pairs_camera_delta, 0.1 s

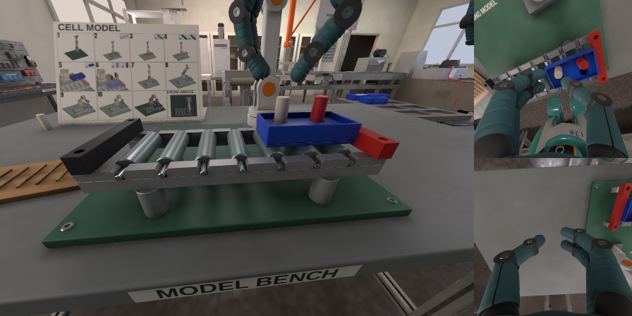R 316 -152 183, -2 87 49, -99 3 -10, 24, tips 0 -21 146, 12 20 147, -12 20 146. L 48 -103 175, -6 85 52, 93 24 -28, 24, tips 0 21 146, 12 -20 147, -12 -20 147. Base. Head 3 30. Camera 138, 0 -87 -50

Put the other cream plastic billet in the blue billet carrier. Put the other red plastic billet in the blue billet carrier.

R: position x=-30 y=-1 z=+53 rotation rx=+0.4 ry=-0.8 rz=+0.7 grip=+1 thumb thumb_x=+0 thumb_y=+0 thumb_z=+0 index index_x=+0 index_y=+0 index_z=+0 middle middle_x=+0 middle_y=+0 middle_z=+0 | L: position x=-39 y=-20 z=+5 rotation rx=+0.0 ry=-4.0 rz=-2.3 grip=+1 thumb thumb_x=+0 thumb_y=+0 thumb_z=+0 middle middle_x=+0 middle_y=+0 middle_z=+0 | base forward=+0 left=+0 turn_left=+0.0 | head pan=+0.0 tilt=-0.1
